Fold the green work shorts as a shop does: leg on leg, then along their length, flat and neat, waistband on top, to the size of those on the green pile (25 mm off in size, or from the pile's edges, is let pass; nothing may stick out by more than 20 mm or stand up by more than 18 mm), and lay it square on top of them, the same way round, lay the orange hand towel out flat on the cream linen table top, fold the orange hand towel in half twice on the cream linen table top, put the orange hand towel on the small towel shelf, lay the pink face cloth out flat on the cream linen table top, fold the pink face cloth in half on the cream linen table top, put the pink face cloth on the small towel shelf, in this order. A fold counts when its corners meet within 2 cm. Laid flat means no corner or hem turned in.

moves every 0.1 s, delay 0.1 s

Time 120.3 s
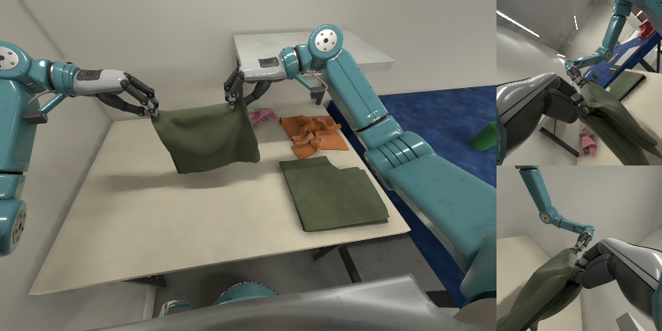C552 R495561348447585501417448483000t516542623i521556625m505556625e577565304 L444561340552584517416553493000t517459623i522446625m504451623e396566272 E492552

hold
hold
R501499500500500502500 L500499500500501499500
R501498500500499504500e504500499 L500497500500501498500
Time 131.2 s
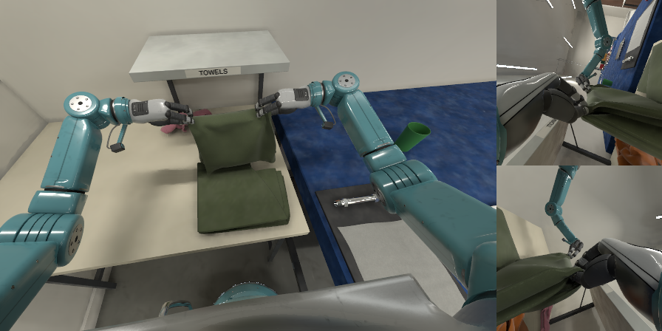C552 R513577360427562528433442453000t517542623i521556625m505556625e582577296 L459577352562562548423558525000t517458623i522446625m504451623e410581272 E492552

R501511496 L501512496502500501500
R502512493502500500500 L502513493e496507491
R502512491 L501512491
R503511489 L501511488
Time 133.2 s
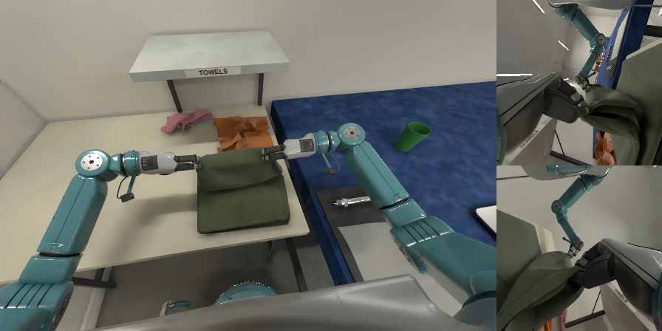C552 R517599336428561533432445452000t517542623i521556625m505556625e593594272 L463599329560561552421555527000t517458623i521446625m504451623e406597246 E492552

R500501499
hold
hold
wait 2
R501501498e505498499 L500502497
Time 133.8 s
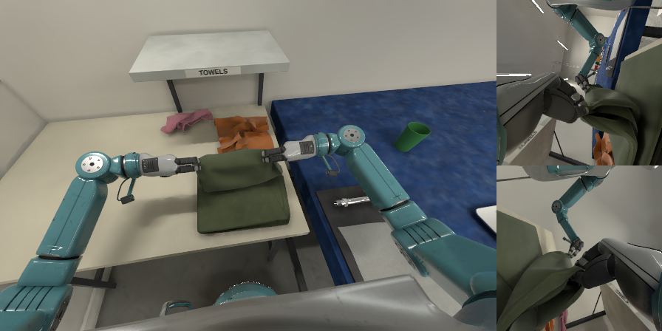C552 R517599336427561532432445452000t517542623i521556625m505556625e593594271 L464599328560561552421555527000t517458623i521446625m504451623e406597245 E492552

R501503495e506499496 L500504495
R502506492500500499500e504502492 L501506492
R502508490e504503490 L502507490
R502509488 L502509488
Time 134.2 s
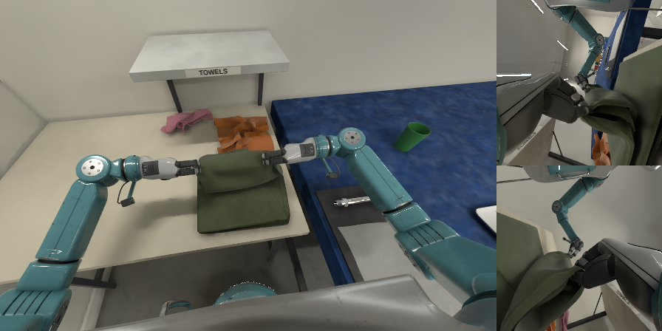C552 R517601334428561532432445452000t517542623i521556625m505556625e595594269 L464601326560561552421555527000t517458623i521446625m504451623e406598243 E492552

R502510487 L502509487
R503510487 L502510487
R503510486 L502510487500499501500
R502510486 L502510486
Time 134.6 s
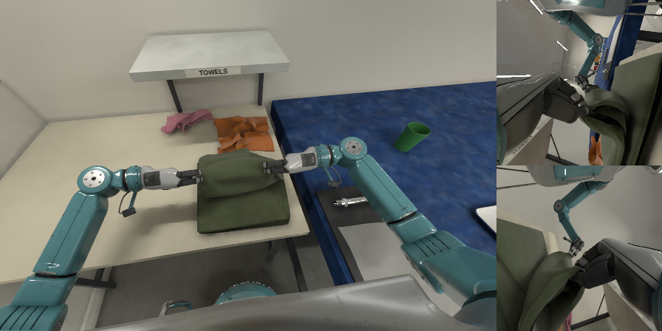C552 R518605328428561532432445452000t517542623i521556625m505556625e597595264 L465605321560561552421555527000t517458623i521446625m504451623e406599237 E492552

R502510486501500499500 L502510486
R503510486 L503510486
R503509486 L503509486
R502509486 L502509486
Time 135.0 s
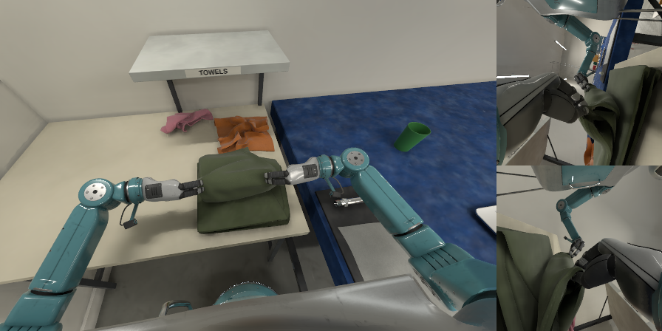C552 R519609322429562533431446451000t517542623i521556625m505556625e599597258 L466609315559561552420554526000t517458623i521446625m504451623e406601230 E492552

R502509486500501500500 L502509486
R502509486 L502509485
R503509485 L502509485500500501500
R503508485500500499500 L502509486
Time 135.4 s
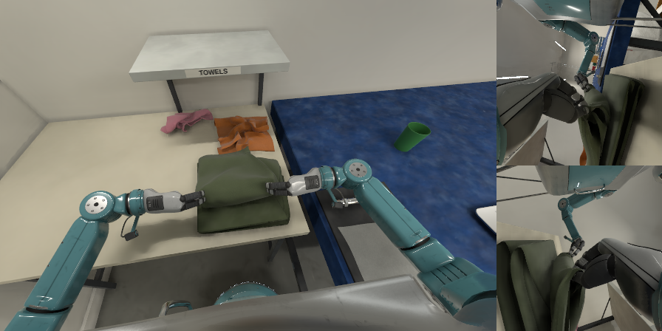C552 R520613316429562534431446452000t517542623i521556625m505556625e600597251 L467613308559561552420554526000t517458623i521446625m504451623e407601224 E492552

R503508485 L503508486
R502508485 L503508485
R502508485 L503508485500499501500
R503507486 L502507486
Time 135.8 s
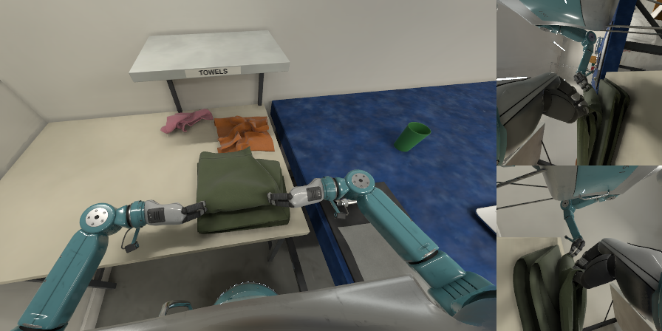C552 R521616311430562534430447452000t517542623i521556625m505556625e602597245 L468616303558562552420553526000t517458623i521446625m504451623e407601218 E492552

R503506488 L502506487
R502505491 L502505490
R501504493 L501504493
R501502496500500499500 L500502496
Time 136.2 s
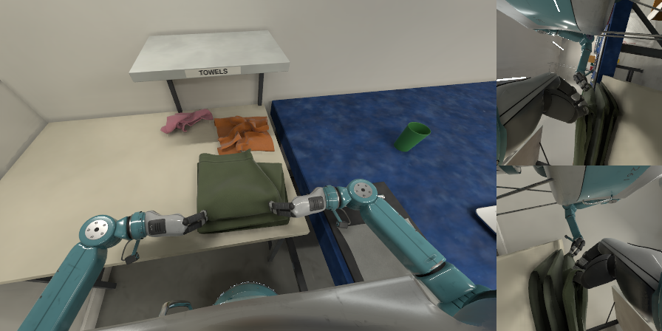C552 R522619305430562534430447452000t517542623i521556625m505556625e603597240 L469619297557562553419553526000t517458623i521446625m504451623e407601212 E492552

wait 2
L500500500
hold
R500500499
L500500498
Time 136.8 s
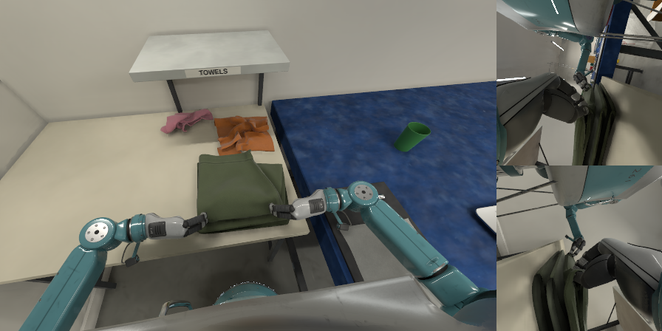C552 R522620304430563534430448452000t517542623i521556625m505556625e603597239 L469620296557562553419553526000t517458623i521446625m504451623e408601211 E492552

R499501498 L499501496499499500500
R499501498500499500500 L499501495
R498501497 L499501494500499500500
R498502497500499500500 L499501494
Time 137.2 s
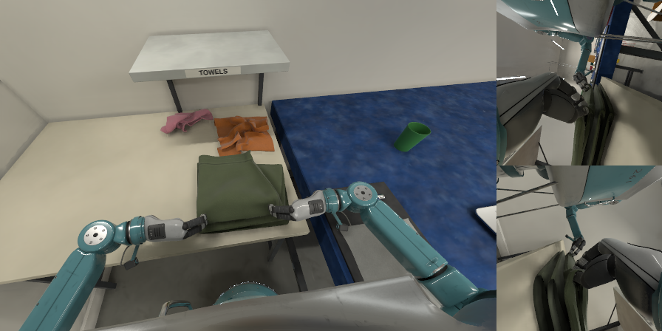C552 R522620303430563534430448452000t517542623i521556625m505556625e603597239 L469620295557563553419553525000t517458623i521446625m504451623e407601210 E492552

R498502497500499500500 L499502493500499500500
R499501498500498500500 L498502493500498500500
R499501498 L499501494
R499501498 L499500496
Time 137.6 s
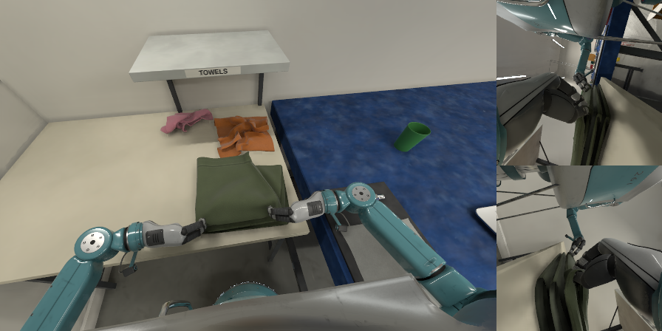C552 R521621302429563532431448450000t517542623i521556625m505556625e603597239 L468621292556563554418553523000t517458623i521446625m504451623e408600206 E492552

hold
hold
L500500499
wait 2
L499500499
R501499500t502526486i499480490m500492495 Lt502473486i498519490m501503497
Rt500507496i500494496m500500498 L499499500t499493497i499505497m501494501
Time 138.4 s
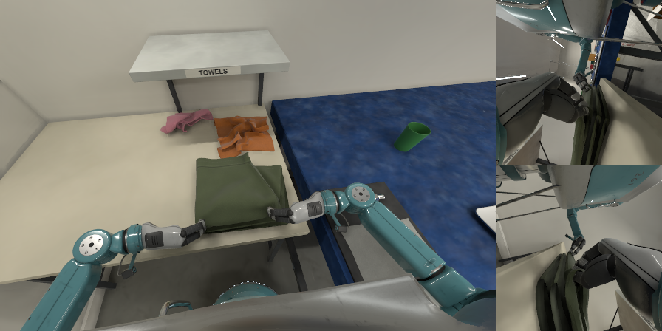C552 R521621302429563532431448450000t517542623i521556625m505556625e603597239 L468621291556563554418553523000t517458623i521446625m504451623e408600205 E492552

Rt499491501i501505500m500507501 L499499500t498509501i500493500m500488502
Rt499488501i502507500m500508501 Lt498512501i500491500m500487502
Rt499488501i501508501m500507501 Lt499514501i500491500m500489502
Rt499493501i500504501m500503501 Lt500507501i500495500m500496501
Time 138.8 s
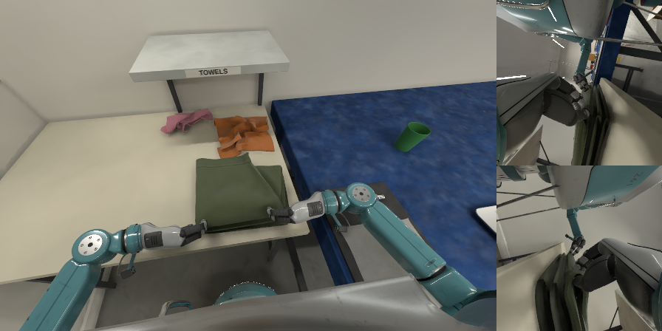C552 R521621302429563532431448450013t515533624i521561625m504562625e603597239 L468621291556563554418553523013t515466624i521439625m504438625e407600205 E492552

Rt500498500 Lt500502500i500499500
Ri500499500m500499500 Lt500499500m500501500
Rt500501500
R501500500 L499500500
R504500501 L497500500
R508500502 L494500499
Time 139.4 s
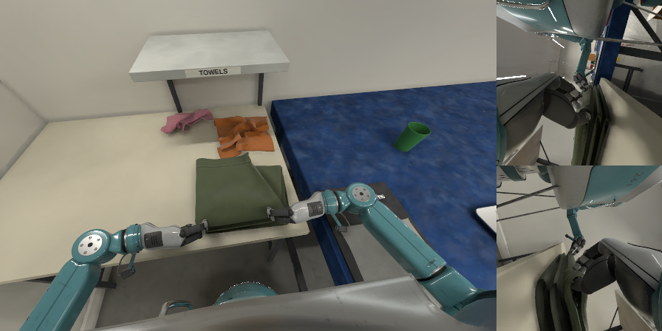C552 R521621302429563532431448450018t515530624i521563625m504563625e603597239 L468621291556563554418553523019t515470624i521436625m504436625e407600205 E492552

R511500502 L492500499
R513500502 L491500499
R515500502 L489500499
R516500503 L487500499
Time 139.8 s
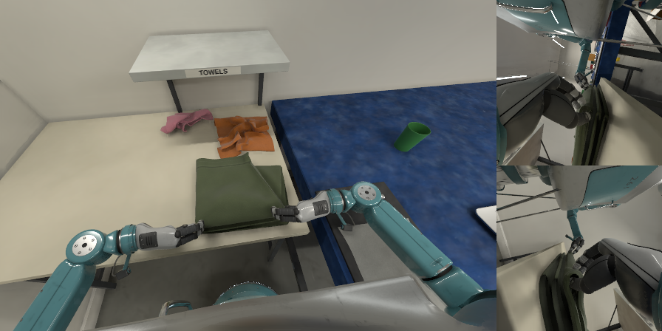C552 R526621303429563532431448450017t515531624i521563625m504563625e605596239 L464621291556563554418553523019t515470624i521436625m504436625e406599204 E492552

R516499503 L487499498
R516499503 L487499498
R516499502 L487499499
R516498502e508493501 L486498499
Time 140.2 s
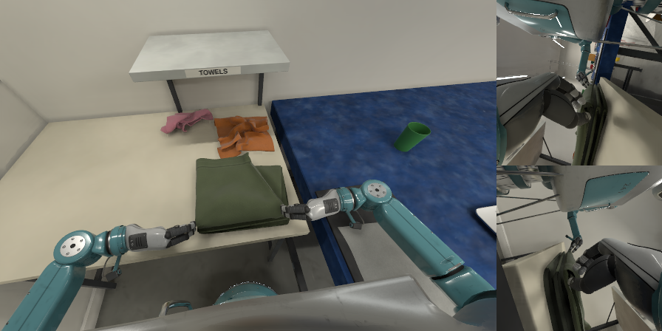C552 R532620304429563532431448450017t515530624i521563625m504563625e607594238 L459620290556563554418553523019t515470624i521436625m504436625e404597203 E492552

R515497503e509493502 L486497499
R515497503 L487497499e492494498
R514496502 L488496500e492494498
R511496501 L489496500
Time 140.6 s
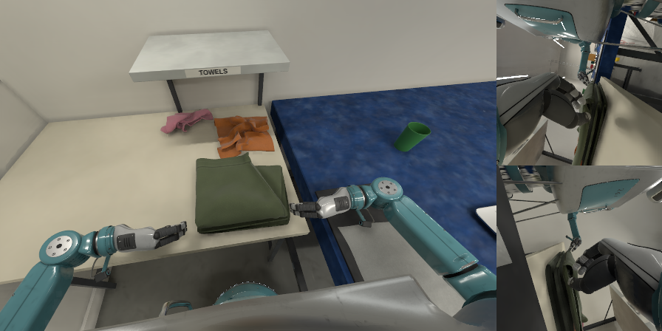C552 R539619305429563532431448450017t515530624i521563625m504563625e611592239 L453619290556563554418553523019t515470624i521436625m504436625e401595203 E492552

R508498501 L492498500
R505499501 L495499500
hold
hold
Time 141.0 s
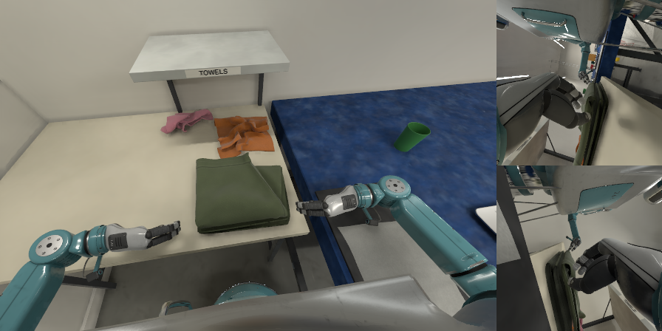C552 R543618305429563532431448450017t515530624i521563625m504563625e612590238 L449618290556563554418553523019t515470624i521436625m504436625e399594203 E492552

hold
L500500500t504498500i500496501
Lt527487498i501477501m500488503
Lt545469485i503449493m499455503
Lt546452469i504437480m500427489
